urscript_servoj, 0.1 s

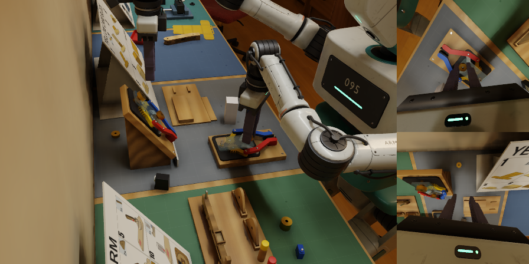R joints 118 33 -101 55 -74 107 -139, 562 -305 204, 0 0 -100, -31 -95 0, 40. L joints 90 -10 -78 89 89 -103 -131, 330 -124 55, 1 0 -100, 77 64 1, 24. Torso joints 204. Base. Camera 780 531 700, -31 -71 -64, -93 37 5
servoj([2.0566, 0.5822, -1.7566, 0.9651, -1.2870, 1.8670, -2.4343]) # right
rq_move(176) # right
servoj([1.5671, -0.1772, -1.3562, 1.5477, 1.5500, -1.7923, -2.2921]) # left
rq_move(208) # left
set_torso([0.204])
set_base([0.000, 0.000, 0.0000])

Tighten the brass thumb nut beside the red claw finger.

servoj([1.5651, -0.1755, -1.3546, 1.5508, 1.5475, -1.7919, -2.4872]) # left
rq_move(216) # left
set_base([0.000, 0.000, -0.0001])
